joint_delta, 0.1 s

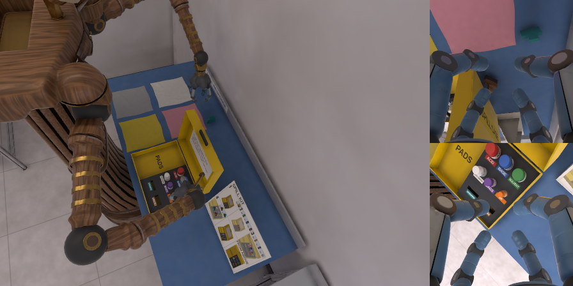R joints 98 88 -122 119 100 -59 97, 378 -449 1140, -7 43 -90, 6 -90 -43, 55, tips 0 -38 179, 37 0 179, 0 37 179, -37 0 178. L joints 41 94 -129 109 86 -42 -71, 591 173 1098, 0 -18 -98, 73 68 -12, 59, tips 0 40 179, 39 0 179, 0 -39 179, -40 0 179. Torso joints 654. Base. Camera 289 -859 2392, 21 46 -86, 97 -24 11

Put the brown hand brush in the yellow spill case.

R499509547496542463410511t500495500i505500500m500505500r495500500 L500500500501499500501501t500500500i500500500m500500500r500500500 B500500500
